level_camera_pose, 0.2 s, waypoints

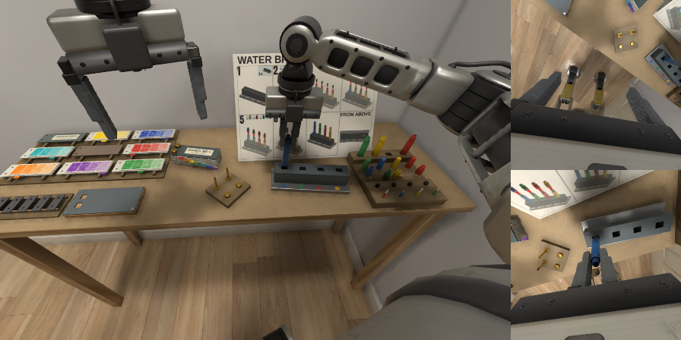R 77 304 404, 0 100 0, 100 0 -5, 15. L -135 154 256, 0 100 0, 91 0 41, 110. Camera 446, 0 71 71, 100 0 0
R519576351500600500600500495015 L466539314500600500591500541110

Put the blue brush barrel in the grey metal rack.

R520577351500600500600500495000
